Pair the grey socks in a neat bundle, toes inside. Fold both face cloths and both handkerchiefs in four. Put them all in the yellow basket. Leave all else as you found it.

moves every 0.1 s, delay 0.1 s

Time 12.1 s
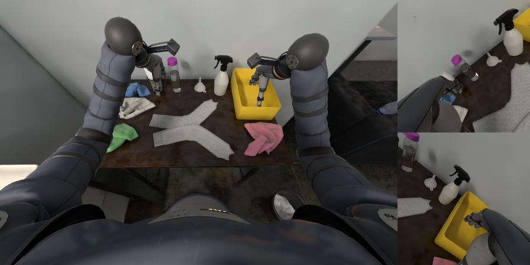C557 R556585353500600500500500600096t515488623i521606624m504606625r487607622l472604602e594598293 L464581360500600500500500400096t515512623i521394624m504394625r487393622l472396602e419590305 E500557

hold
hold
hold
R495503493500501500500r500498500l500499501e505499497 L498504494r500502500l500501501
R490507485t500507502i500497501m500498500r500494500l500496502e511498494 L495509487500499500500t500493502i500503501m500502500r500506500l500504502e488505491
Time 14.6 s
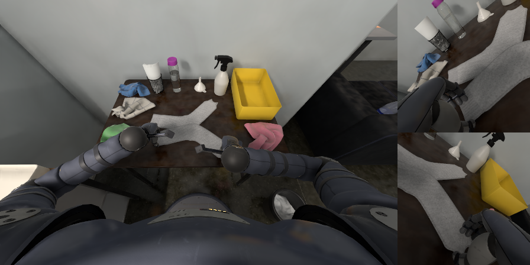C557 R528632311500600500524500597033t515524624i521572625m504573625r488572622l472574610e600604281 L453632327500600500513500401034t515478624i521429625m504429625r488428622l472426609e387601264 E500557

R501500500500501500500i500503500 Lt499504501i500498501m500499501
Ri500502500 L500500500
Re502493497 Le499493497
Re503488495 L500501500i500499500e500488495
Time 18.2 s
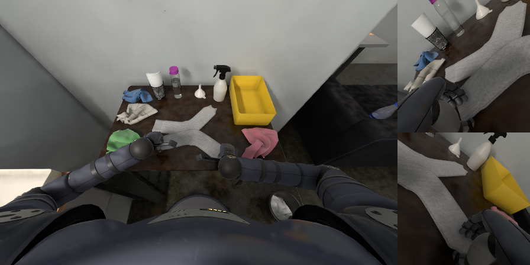C557 R528649311500600501525499597034t515522624i521571626m504571625r488572622l472574610e602606276 L453648327500600500513500401033t515477624i521428626m504429626r488428622l472426609e387604259 E500557

L500502500
hold
hold
Lm500499500
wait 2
Rt500502500i500499500m499500500r500494500l500494500 Lt501498500i500501500m499500500r500507500l500507500
Rt500510498i500495499m500498499 Lt501492499i500505499m500502500
Rt500503500i500498500m500499500 Lt500497500i500502500m500501500r500505500l500505500
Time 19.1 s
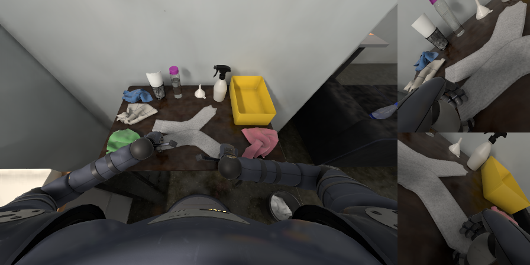C557 R528649311500600501525499597031t515525624i521570625m504571625r488568622l472569610e602606276 L453649327500600501513501401030t515475624i521430625m504430625r488433622l472431609e388604259 E500557

Rt501510498i500494499m500497500r500498500 L500502500t501492498i500505499m500503499r500502500l500502500
Rt500498501i500501501m500501501r500501500l500501500 Lt501489497i500507499m500504499r500502500l500502500
Rt500505499i500497500m500499500r500499500l500499500 Lt501492498i500506499m500503500
Rt501510498i500494499m500497500r500498500l500498500 L500502500t500490498i500506499m500503500r500502500
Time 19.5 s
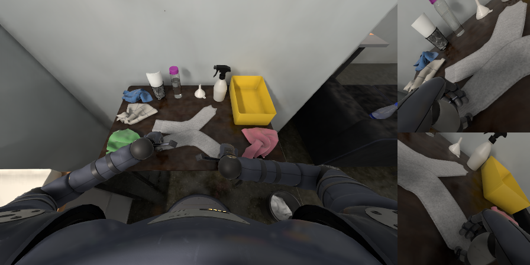C557 R528649311500600501525499597024t515529624i521568625m504569625r488566622l472568610e602606276 L453649327500600501513501401014t516464622i521437624m504433624r488436622l472434609e388604259 E500557

Rt501519494i500490497m500495499 L500502500t500491498i500506499m500504500r500502500l500502500
Rt501514496i500491498m500495499r500498500l500498500 Lt500495499i500504499r500502500l500503500
Rt500504499i500496500r500497500l500497500 L500502499t500501501i500501500r500503500l500504500
Rt500501500i500497500m500498500 L500502499i500500501r500503500
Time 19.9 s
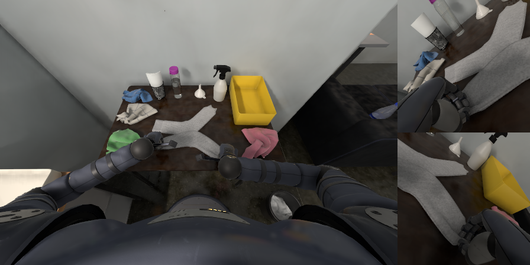C557 R528649311500600501525499597002t516544620i521560623m504563623r488563622l472565610e602606275 L453649327500600501513501401004t516458621i521441623m504437624r488438622l472437609e388604259 E500557

R500502499r500497500l500497500 Lt499504502r500503500l500502500
R500503500t500499501i500499500m500499501r500497500l500497500 L500503500t499504502i500499501l500502500
Rt500496502i500501501 Lt499504502r500502500
R500503499t499494502i500502501m500501501 Lt500504501m500501501r500502500l500502500
Rt499494502m500501501r500499500l500499500
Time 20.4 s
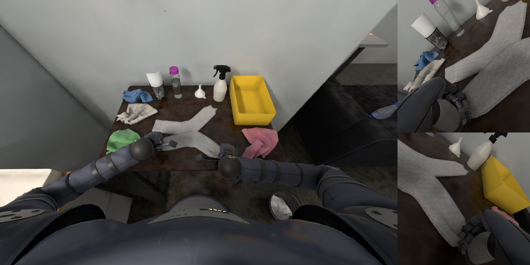C557 R528649311500600501525499597005t516541622i521559624m504562624r488559622l472561610e602606276 L453649327500600501513501401008t515463623i521441624m504438624r488442622l472440609e388604259 E500557

Rt500500501i500500501m500500501r500499500 L500502499t500501500i500499501
Rt501505499i500498500m500498500 Lr500501500
R500503499t502513495i500494498m500496499r500499500l501499500 L500503500t500494499i500503500m500502500
R500503499t502520491i500490496m500494498r500498500l501498500 Lt501485495i500507498m500504499l501501500
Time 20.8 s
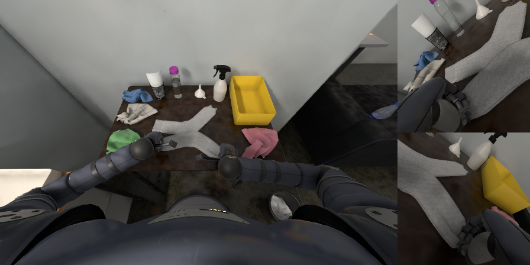C557 R528649311500600501525499597003t516541622i521558624m504561624r488558622l472561610e602606276 L453649327500600501513501401009t515464623i521441625m504439625r488443622l472441609e388604259 E500557

R500502499t502515493i500491497 Lt502481492i500510496m500506498r500501500
Rt501513495i499492498m500497500 Lt502487495i500507498r500502500l500502500
R500503500t503521489i499487495m500495498 Lt503483492i499511496m500505498
R500503500t503523488i499485494m501494498r500499500l500499500 Lt503482491i499512495m501505498
